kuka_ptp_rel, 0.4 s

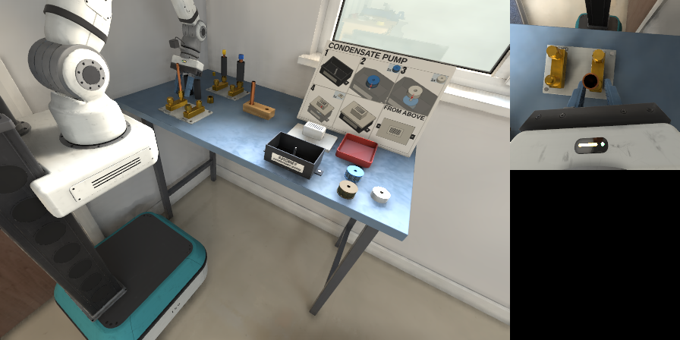R joints -9 32 116 -1 61 -1, 417 58 856, -48 -9 -87, -19 98 1, 36. Torso joints 454. Camera -177 -624 1222, 67 36 -64, 54 -84 9

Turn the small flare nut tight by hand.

PTP_REL {A1 -2.88, A2 -0.27, A3 0.37, A4 -5.16, A5 -0.35, A6 -5.71}
